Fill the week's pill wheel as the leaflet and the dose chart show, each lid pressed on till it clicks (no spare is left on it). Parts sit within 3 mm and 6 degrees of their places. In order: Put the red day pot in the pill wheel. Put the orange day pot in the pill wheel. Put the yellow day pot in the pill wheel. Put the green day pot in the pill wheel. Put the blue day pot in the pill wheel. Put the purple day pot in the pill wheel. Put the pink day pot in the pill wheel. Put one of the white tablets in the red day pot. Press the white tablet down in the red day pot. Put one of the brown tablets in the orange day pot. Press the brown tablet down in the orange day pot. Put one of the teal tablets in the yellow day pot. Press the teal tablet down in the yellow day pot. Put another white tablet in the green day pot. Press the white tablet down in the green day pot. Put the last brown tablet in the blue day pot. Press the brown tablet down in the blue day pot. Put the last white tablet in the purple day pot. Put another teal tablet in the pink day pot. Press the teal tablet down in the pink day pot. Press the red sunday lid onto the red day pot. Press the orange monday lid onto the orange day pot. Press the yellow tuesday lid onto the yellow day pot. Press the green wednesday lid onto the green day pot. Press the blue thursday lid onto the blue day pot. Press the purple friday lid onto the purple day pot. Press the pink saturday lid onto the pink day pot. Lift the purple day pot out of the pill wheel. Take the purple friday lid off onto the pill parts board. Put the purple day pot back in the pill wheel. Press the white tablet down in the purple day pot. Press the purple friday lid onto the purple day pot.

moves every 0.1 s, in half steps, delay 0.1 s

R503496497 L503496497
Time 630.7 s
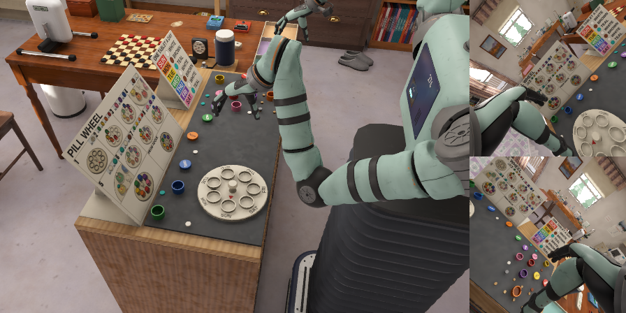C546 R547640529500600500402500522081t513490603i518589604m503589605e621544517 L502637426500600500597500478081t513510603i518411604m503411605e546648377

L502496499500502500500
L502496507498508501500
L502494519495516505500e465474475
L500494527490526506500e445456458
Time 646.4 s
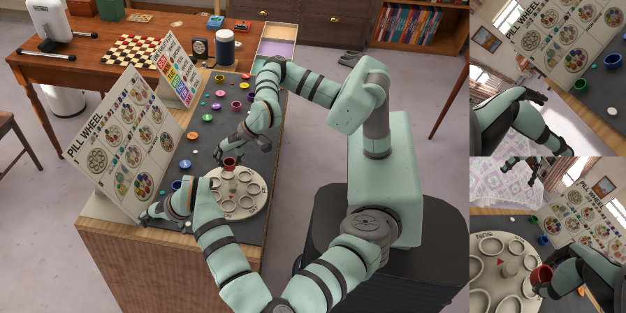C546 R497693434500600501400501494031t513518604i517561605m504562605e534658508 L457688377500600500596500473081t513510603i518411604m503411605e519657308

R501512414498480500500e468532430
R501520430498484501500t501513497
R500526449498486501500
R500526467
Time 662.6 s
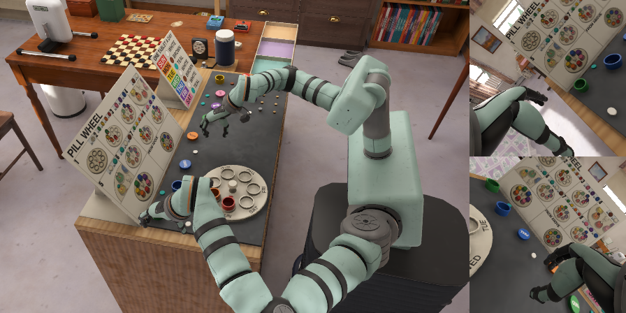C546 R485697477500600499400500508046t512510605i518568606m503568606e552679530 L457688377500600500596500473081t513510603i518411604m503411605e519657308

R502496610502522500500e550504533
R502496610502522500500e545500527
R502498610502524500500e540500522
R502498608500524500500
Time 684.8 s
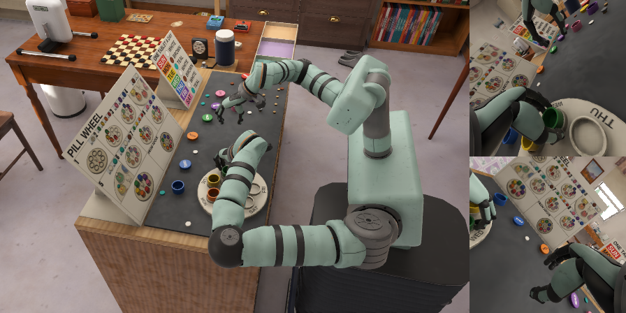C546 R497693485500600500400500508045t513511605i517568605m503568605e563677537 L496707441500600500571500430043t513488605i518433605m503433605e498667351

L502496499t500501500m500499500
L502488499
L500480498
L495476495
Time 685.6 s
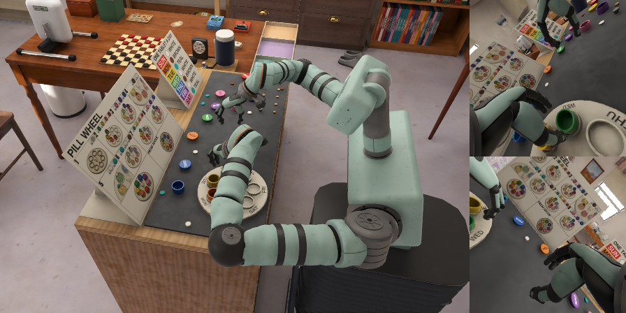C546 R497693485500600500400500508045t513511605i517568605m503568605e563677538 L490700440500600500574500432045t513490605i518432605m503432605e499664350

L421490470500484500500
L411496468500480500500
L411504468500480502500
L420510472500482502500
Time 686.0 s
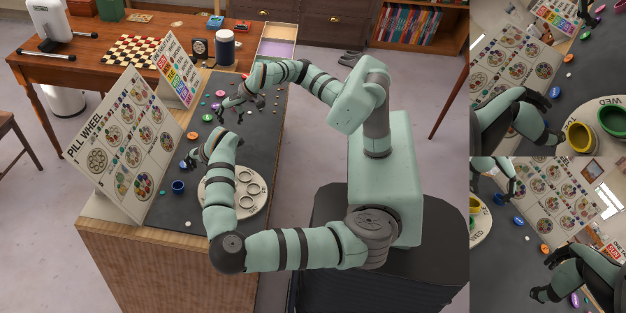C546 R497693485500600500400500508045t513511605i517568605m503568605e563677538 L473699433501600500582499442045t513490605i518432605m503432605e499664346

L434512476500486502500
L451510482500490502500
L466510486501492502500
L483506492
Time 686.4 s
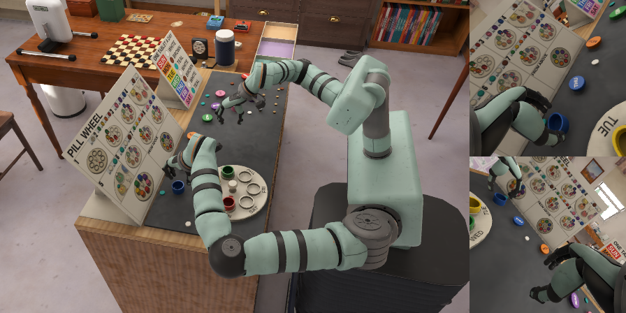C546 R497693485500600500400500508045t513511605i517568605m503568605e563677538 L459702429501600500587499450045t513490605i518432605m503432605e499667345

L495502497500498502500
hold
hold
hold
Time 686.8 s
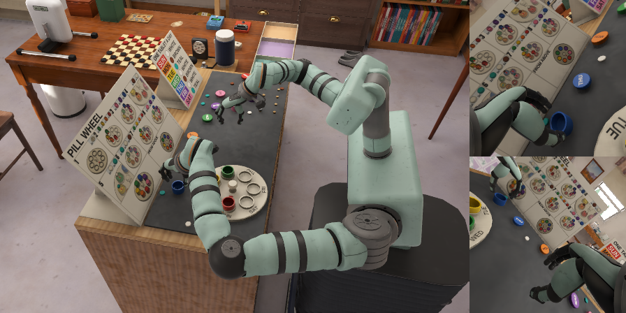C546 R497693485500600500400500508045t513511605i517568605m503568605e563677538 L457704428500600500588500452045t513490605i518432605m503432605e499668345

L502512499
L502528499t500497500i500503500m500503500
L502526499t500495500i500505500m500505500
L502516499t500495500i500505500
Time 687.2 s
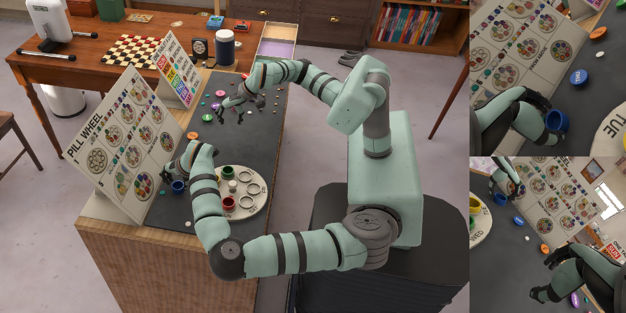C546 R497693485500600500400500508045t513511605i517568605m503568605e563677537 L457708428500600500588500452043t513489605i518433605m503433605e499670345

L502506499t500495500i500505500m500505500
L502500499t500496500i500504500m500504500
Lt500494499i500505499m500502500
Lt502478494i499514496m501506498
L502494499t504465486i499523492m501510496
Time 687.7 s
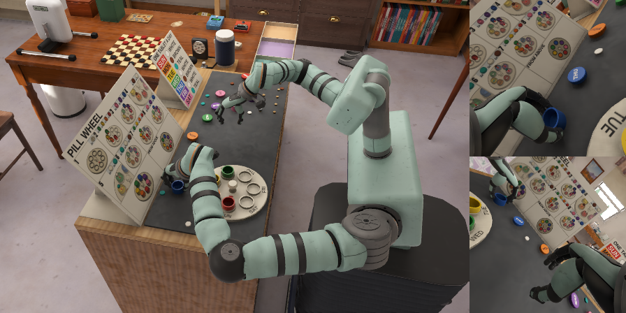C546 R497693485500600500400500508045t513511605i517568605m503568605e563677538 L457709428500600500588500452033t513484605i518438606m503439605e499671345

L504480499
L510464500t503468488i499523493m500511497
L522454503t503471490i499521494m500510497
L538450505500498500500t502476492i499518495m500509498
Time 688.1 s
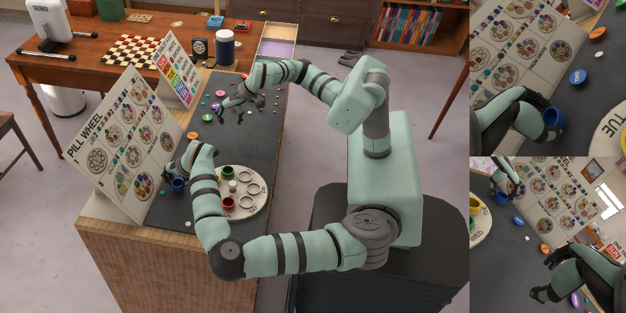C546 R497693485500600500400500508045t513511605i517568605m503568605e563677537 L458706428500600500588500452030t513481604i518439605m504439604e499669345

L556452508t502481495i499514497m500506499
L569458511500496498500t502487497i499511498m500504499
L586470517t501491498i499508498m500503499
L598480520500496500500t501493499i499507499m501502499
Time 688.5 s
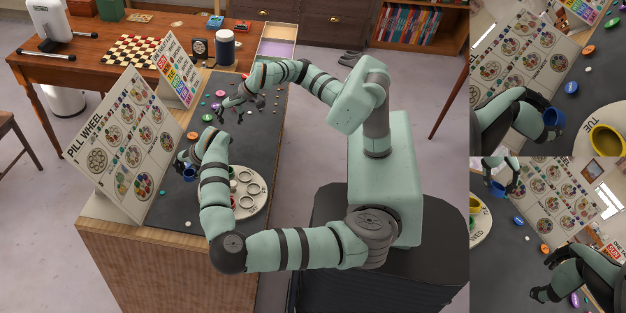C546 R497693485500600500400500508045t513511605i517568605m503568605e563677538 L469696431500600500589500453031t513482604i518439605m503439605e500662345

L604488519500496500500t501494499i499506499
L607496518t501491499i500507499
L599502518499496498500t501484497i500510498m500504499
L587508515t502479495i499514497m500506499
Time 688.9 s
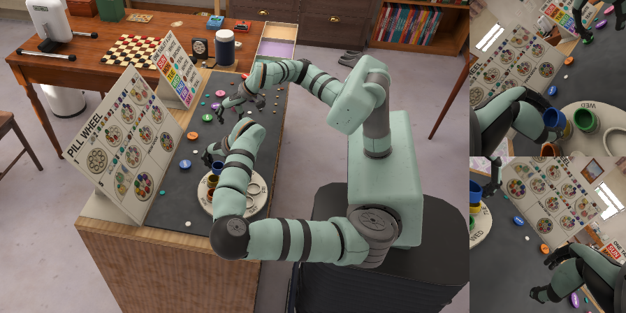C546 R497693485500600500400500508045t513511605i517568605m503568605e563677538 L491694435499600500590501456032t513484604i518439605m504439605e500654350

L571518511500498498500i499514496
L555524509500498498500m500507499
L538524505t502482496i500513497m500506499
L522520501t502483496i499512497m500505498
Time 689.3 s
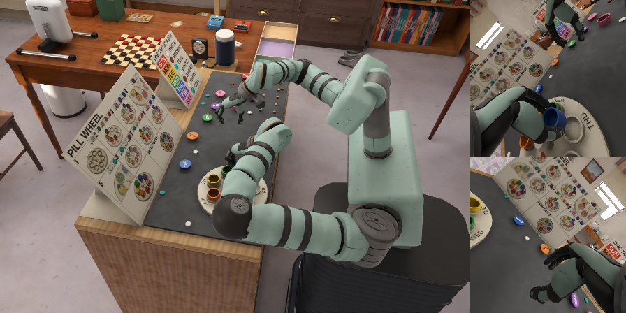C546 R497693485500600500400500508045t513511605i517568605m503568605e563677537 L507698438500600500591500458031t513483605i518439605m503440605e501649358

L510512500t501485497i499511498
L504506499500500500500t501487497i499509498m500503499
Lt501488497
hold
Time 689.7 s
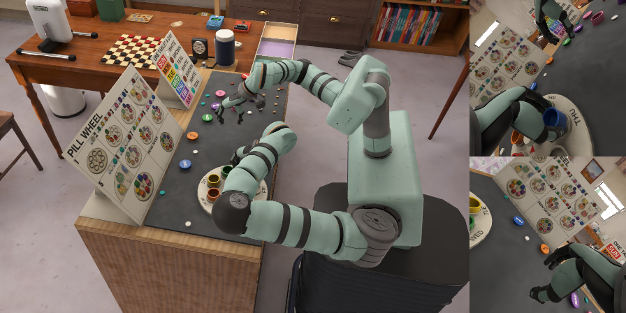C546 R497693485500600500400500508045t513511605i517568605m503568605e563677537 L509702439500600500591500458031t513483605i518439605m503440605e501650361

hold
Lt501484497i500511498m501504499
L500498498t501481496i500513497m501505499
L499504496500508500500
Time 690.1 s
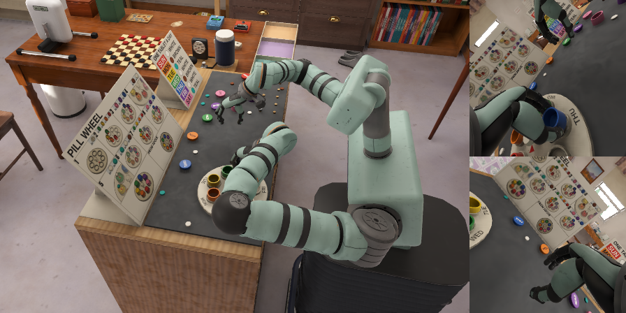C546 R497693485500600500400500508045t513511605i517568605m503568605e563677537 L509702439500600500591500458031t513483604i518439605m503440605e501650361

L499512496500518500500t501482496m500506498
L499510496500528500500t502484496i499512497m500505498e490550473
L501506496500534500500t502486497i499510498
L503502497502538500500t502487498m500504499
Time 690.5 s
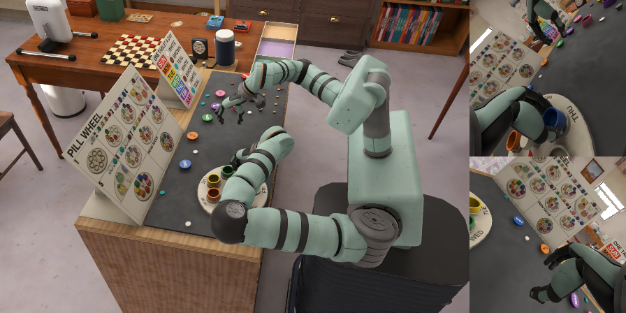C546 R497693485500600500400500508045t513511605i517568605m503568605e563677537 L509704439500600499585499447031t513483604i518439605m503440605e499656357

L503502497502538500500t501490498i499507498m500503499
L501502496500534500500t500497500i500502500m500501500
L502502499500530500500t499500500i500499500m500499500
L502502499500518500500t500501500m500499500
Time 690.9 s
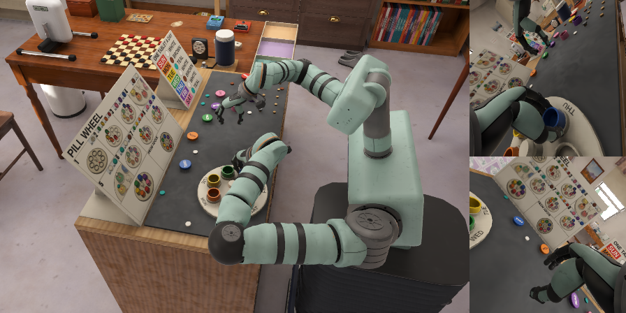C546 R497693485500600500400500508045t513511605i517568605m503568605e563677537 L509706438500600500567500426032t513483605i518439605m503440605e499665351

L502502499t500501500i500498500m500498500
L502500499t500502500i500498500m500497500
Lt500505500i500494500m500494500
Lm500492500
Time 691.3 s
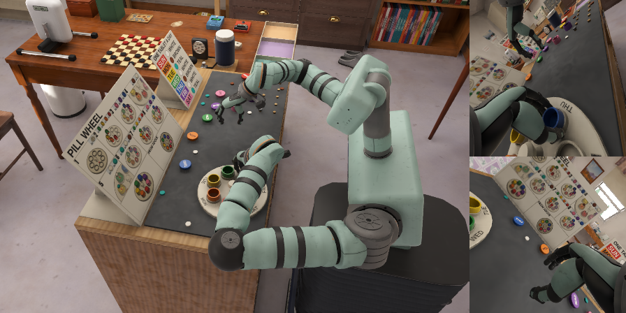C546 R497693485500600500400500508045t513511605i517568605m503568605e563677537 L509706438500600500561500420036t513486605i518436606m503438605e499667349

hold
Lt500501500m500497500
Lm500500501
R503494503 L502492499
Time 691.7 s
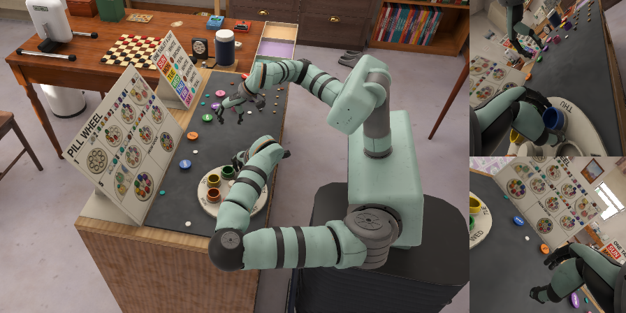C546 R497693485500600500400500508045t513511605i517568605m503568605e563677537 L509707438500600500561500421046t513490605i518432606m503431605e499667349

R506490510500502500500 L502484499m500501500
R509486521500506500500 L499476496
R514484534500510500500 L497470489500498500500
R521486550500514500500 L491466477500494500500
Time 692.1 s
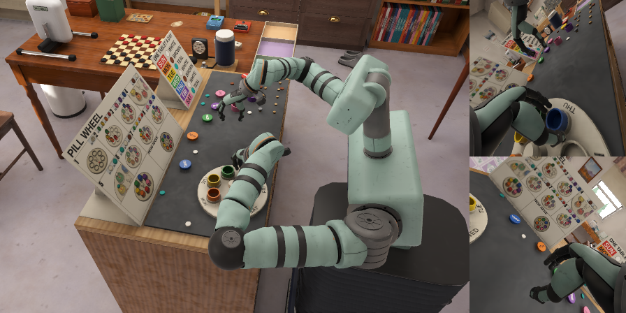C546 R498691489500600500401500511045t513511605i517568605m503568605e565676539 L509703438500600500561500421045t513489605i518431606m503432605e499665349

R526486568500518500500 L484460463500492500500
R531488582502520500500e566488524 L477458449500488500500
R535490591502522500500e575486523 L469456435500484500500
R536494595500524500500e580478518 L461456423500482500500
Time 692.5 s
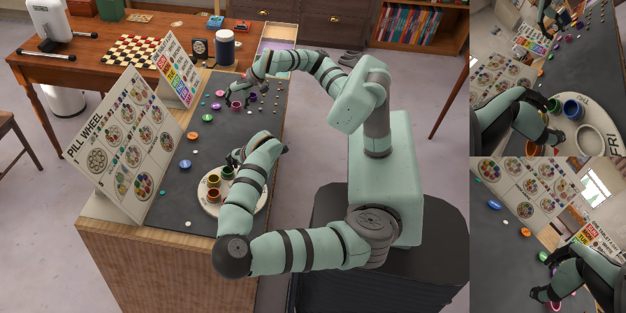C546 R504689505500600500403500525045t513511605i517568605m503568605e578672544 L504695429500600500567500426045t513489605i518431606m503432605e501659341

R536496597500524498500e578470511 L459454414500480500500
R536502595502524499500e577470506 L459454408498478500500
R537514593502524500500e572470499 L457454405498476500500
R533528584500520500500e558490498 L459454406500476500500
